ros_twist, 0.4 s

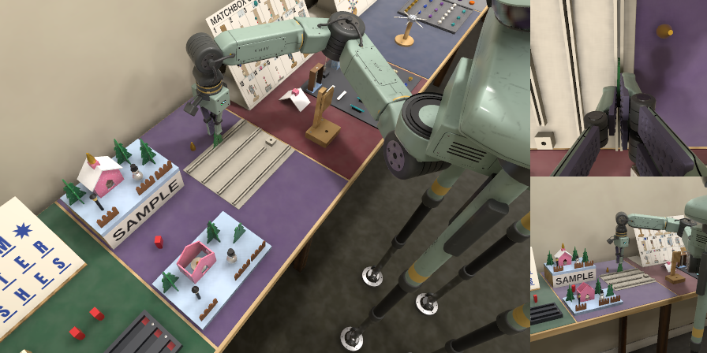R 735 28 83, 0 0 -100, 98 -21 0, 2. Base. Camera 305 590 827, 25 -52 -82, -90 -44 0

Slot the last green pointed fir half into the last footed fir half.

twist: {linear: {x: -0.056, y: 0.066, z: 0.110}, angular: {x: 0.00, y: 0.01, z: -0.43}}
gripper: {position: 0.000}
cmd_vel: {linear: {x: 0.000, y: 0.000}, angular: {z: 0.000}}
